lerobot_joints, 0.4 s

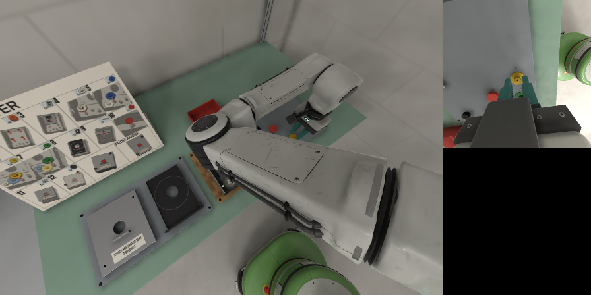R joints -22 58 98 114 -58 -96 -2, 586 -244 36, 0 0 -100, -100 1 0, 24. Torso joints 511. Base. Head -34 64. Camera 493 160 542, 36 -25 -90, -57 -82 0
{"j1.pos": -22.1, "j2.pos": 58.4, "j3.pos": 98.1, "j4.pos": 114.2, "j5.pos": -58.1, "j6.pos": -96.0, "j7.pos": -2.0, "grip.pos": 25, "t1.pos": 510.9, "forward.pos": 0.0, "left.pos": 0.0, "turn_left.pos": 0.0, "pan.pos": -34.5, "tilt.pos": 64.1}

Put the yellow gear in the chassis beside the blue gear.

{"j1.pos": -22.3, "j2.pos": 58.1, "j3.pos": 98.6, "j4.pos": 113.9, "j5.pos": -57.6, "j6.pos": -95.5, "j7.pos": -1.8, "grip.pos": 25, "t1.pos": 510.9, "forward.pos": 0.0, "left.pos": 0.0, "turn_left.pos": 0.0, "pan.pos": -34.5, "tilt.pos": 64.1}
